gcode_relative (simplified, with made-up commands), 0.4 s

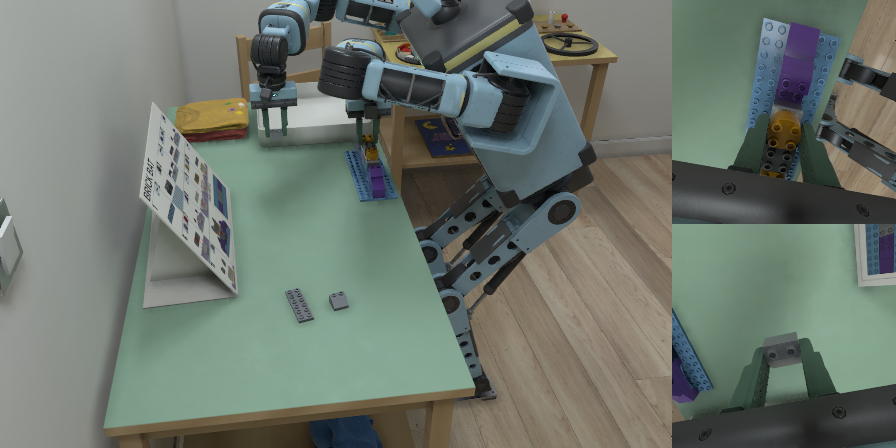R 541 -18 154, 0 0 -100, 100 3 0, 31. L 301 -61 92, 1 0 -100, -100 -3 -1, 30. Base. Camera 559 1457 893, -9 -81 -57, -99 12 -1

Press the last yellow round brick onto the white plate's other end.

T1 G91 G1 X0.0 Y0.0 Z0.0 A0.0 B0.0 C0.0 S0.1
T2 G91 G1 X-0.5 Y0.9 Z-1.8 A0.0 B0.0 C-0.3 S0.2
